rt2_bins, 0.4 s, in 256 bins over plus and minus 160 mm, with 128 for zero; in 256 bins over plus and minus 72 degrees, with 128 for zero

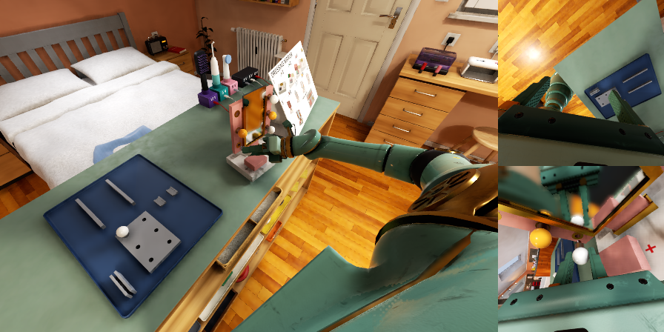R 529 -344 103, 72 60 -35, 14 -63 -77, 28. L 370 369 393, 1 0 -100, 87 -50 0, 110. Base. Head -36 47. Camera 116 -47 578, 55 -40 -73, -59 -81 0

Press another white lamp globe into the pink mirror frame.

0 134 130 129 128 129 124 213 128 128 128 128 128 128 0 128 128 128 128 128
